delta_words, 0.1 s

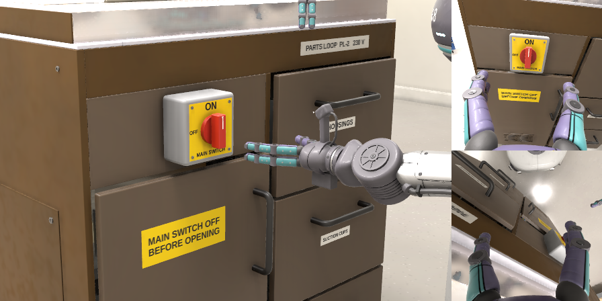R 127 84 1163, 0 100 0, -3 0 -100, 83, tips 0 -50 96, 8 49 97, -8 49 97. L 70 236 938, -69 0 73, 73 0 69, 83, tips 0 50 96, 8 -49 97, -8 -49 97. Camera 951, 0 25 97, 100 0 0

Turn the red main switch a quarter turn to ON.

done
